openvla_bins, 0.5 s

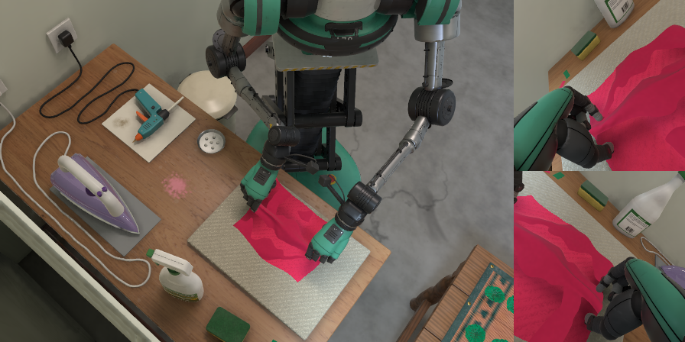R 9 83 1325, -6 45 89, -57 72 -40, 22, tips 15 21 124, 15 72 125, 6 43 74, -10 40 66, -22 39 59. L 161 207 1272, -5 45 89, 68 -64 36, 22, tips 15 -21 124, 15 -73 125, 6 -44 74, -9 -41 66, -21 -39 59. Camera 1260, 5 -44 -90

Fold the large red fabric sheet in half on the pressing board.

128 131 134 128 128 128 58 128 128 128 128 128 128 128 128 128 128 128 128 128 128 128 127 130 132 128 128 128 60 128 128 128 128 128 128 128 128 128 128 128 128 128 128 128
